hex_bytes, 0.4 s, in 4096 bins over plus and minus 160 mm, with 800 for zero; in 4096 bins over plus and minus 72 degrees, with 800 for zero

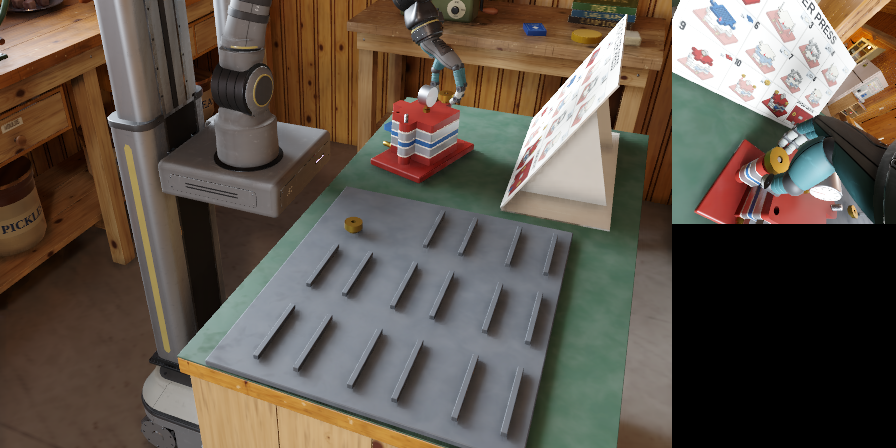R 226 534 1303, 0 100 -1, 63 0 -77, 42, tips 13 13 104, 18 67 106, 3 67 105. Base. Camera 657, 0 55 84, 100 1 0

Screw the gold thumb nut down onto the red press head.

7FE7F27F97FC80747E7CC800800800800800800800800800800800800
